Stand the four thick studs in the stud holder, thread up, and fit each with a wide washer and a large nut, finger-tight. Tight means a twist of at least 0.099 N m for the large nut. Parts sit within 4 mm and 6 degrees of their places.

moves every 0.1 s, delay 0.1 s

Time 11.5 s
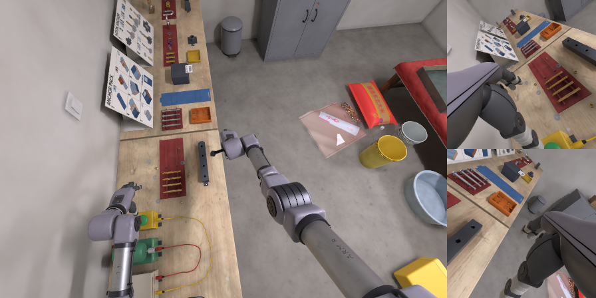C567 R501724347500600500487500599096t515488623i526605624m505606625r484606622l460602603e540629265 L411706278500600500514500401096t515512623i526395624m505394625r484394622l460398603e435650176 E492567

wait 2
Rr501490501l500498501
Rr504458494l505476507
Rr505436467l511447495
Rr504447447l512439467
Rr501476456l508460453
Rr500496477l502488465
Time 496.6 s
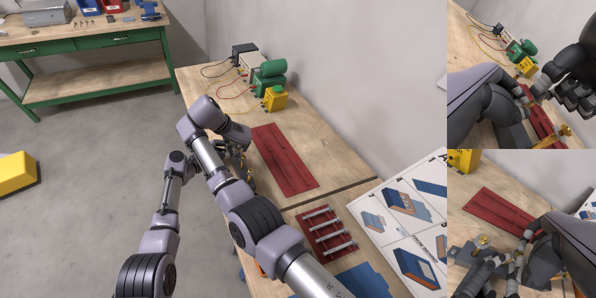C552 R515639362500600500599500515002t516534607i522556610m505545563r488543555l472540551e518603282 L512646363599516502502500400004t515462624i521443625m505443625r488457556l472459551e465616259 E484552

Rt500503500i500496498
Rt500499500i500501500
hold
Rt500499500i500501500
Rt500499500i500501500
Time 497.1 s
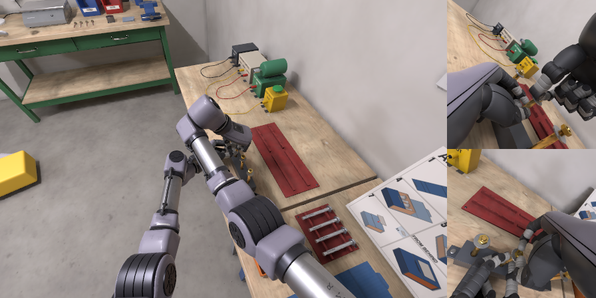C552 R515639362500600500599500515003t516533607i522558610m505545563r488543555l472540551e518603282 L512646363599516502502500400004t515462624i521443625m505443625r488457556l472459551e465616259 E484552

Rt500498500i500502500
Rt500493501i501507500m500500502r500499502l500499501
Ri501507500m500499506r500499505l500499504
Rt500496501m500498507r500499506
Rt500501500i500501499m500499507r500499505l500499505
R500500500500485500500m500500506r500499505l500499504
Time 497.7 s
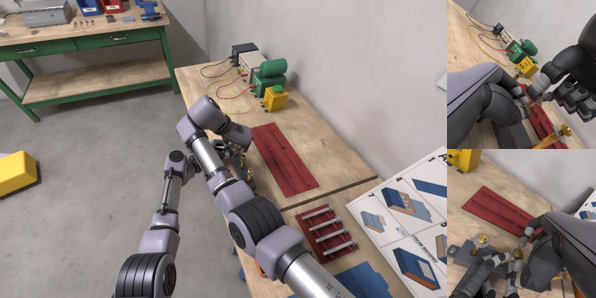C552 R515639362500600500599500515013t516526608i523565610m505544568r488542560l473539554e518603282 L512646363599516502502500400004t515462624i521443625m505443625r488457556l472459551e465616260 E484552

R500500500500465500500r500499504l500499504
R501501499500453500500r500499503
R502501500501451500500m500500501r500499502
R502500501501450500500
R502500501500451500500
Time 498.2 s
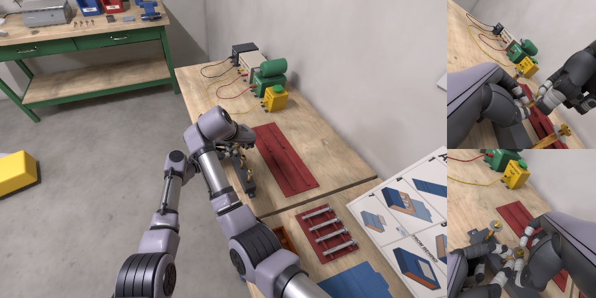C552 R515639362499600499571501571011t516528608i522565609m505544574r489540565l473538559e519620272 L512646363599516502502500400004t515462624i521443625m505443625r488457556l472459551e465616260 E484552

R502500501500451500500
R501501501501451500500
R501500502501450500500
R501500502500450500500
R500500502499451501500
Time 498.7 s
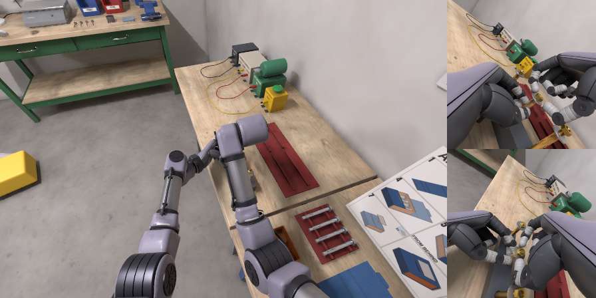C552 R515639363501600500485500599010t516529608i522565609m505543574r489540566l473538559e529630269 L512646363599516502502500400004t515462624i521443625m505443625r488457556l472459551e465616260 E484552

R499500502499450501500
R499500502499450501500
R499499501499451501500
R500499500499450501500
R500499500499451501500
